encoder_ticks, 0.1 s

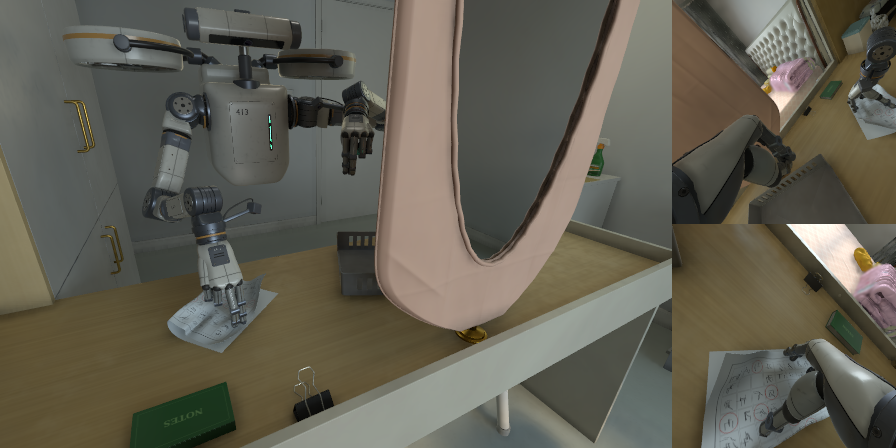R joints 24 20 -20 94 22 -87 14, 468 -165 31, -24 -2 -97, 96 11 -25, 96, tips 15 -12 123, 24 106 124, 6 106 125, -10 40 66, -22 39 59. L joints 76 72 -62 132 70 -62 35, 422 146 285, 19 -11 -98, -86 46 -22, 0, tips 13 -41 122, 23 -47 125, 6 -50 125, -10 -41 60, -21 -40 54. Torso joints 562. Camera 1089 -229 438, -83 43 -36, 45 89 2
2318,2277,1819,3120,2298,1056,2212,96,15,-12,123,24,106,124,6,106,125,-10,40,66,-22,39,59,2914,2869,1344,3553,2848,1347,2450,0,13,-41,122,23,-47,125,6,-50,125,-10,-41,60,-21,-40,54,562

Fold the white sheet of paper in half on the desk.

2317,2273,1814,3109,2290,1066,2212,96,15,-12,124,24,106,124,6,106,125,-10,40,67,-21,39,59,2914,2868,1344,3551,2848,1347,2449,0,13,-42,122,25,-51,125,6,-49,124,-10,-41,60,-21,-41,54,562
